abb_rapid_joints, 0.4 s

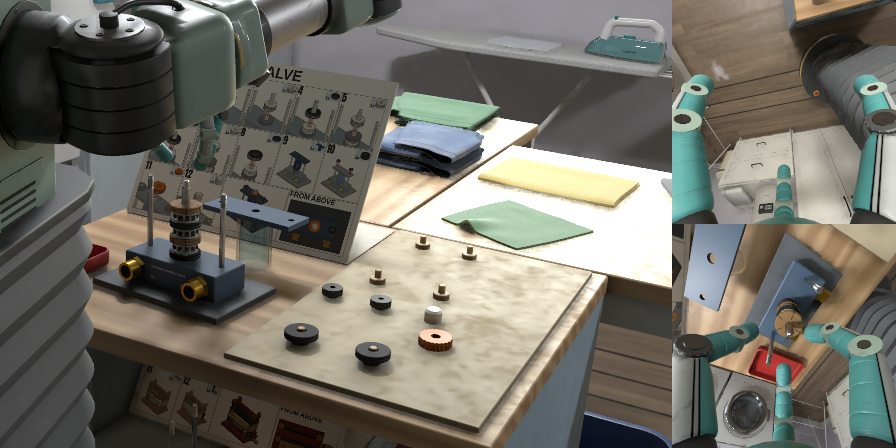R joints 104 30 -103 95 -110 100 54, 524 -143 1058, 1 0 -100, -92 38 -1, 52, tips 0 -37 146, 28 16 145, -28 16 145. L joints 112 59 -83 125 -113 131 -68, 360 276 1176, 0 0 -100, 0 -100 0, 142, tips 0 82 147, 71 -41 147, -71 -41 147. Torso joints 426. Base. Camera -762 -519 1429, 94 12 -33, 15 -99 7
T_ROB_R: MoveAbsJ [104.0,30.1,-103.2,94.6,-109.7,99.8,54.2], vmax, fine, tool0;
T_ROB_R: g_MoveTo 52.2;
T_ROB_R: Set_thumb [0.0,-37.3,145.8];
T_ROB_R: Set_index [28.2,16.1,145.4];
T_ROB_R: Set_middle [-28.2,16.2,145.5];
T_ROB_L: MoveAbsJ [112.4,59.2,-83.4,124.9,-112.9,130.9,-68.1], vmax, fine, tool0;
T_ROB_L: g_MoveTo 142.1;
T_ROB_L: Set_thumb [0.0,82.0,146.6];
T_ROB_L: Set_index [71.1,-41.0,146.5];
T_ROB_L: Set_middle [-71.1,-41.0,146.5];
Set_torso [425.7];
Set_base [0.0,0.0,0.0];

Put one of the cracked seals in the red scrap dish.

T_ROB_R: MoveAbsJ [101.4,30.2,-103.2,96.6,-111.1,97.8,57.2], vmax, fine, tool0;
T_ROB_R: g_MoveTo 60.3;
T_ROB_R: Set_thumb [0.0,-38.3,146.8];
T_ROB_R: Set_index [33.2,19.1,146.4];
T_ROB_R: Set_middle [-33.2,19.2,146.5];
Set_base [0.1,0.2,0.0];
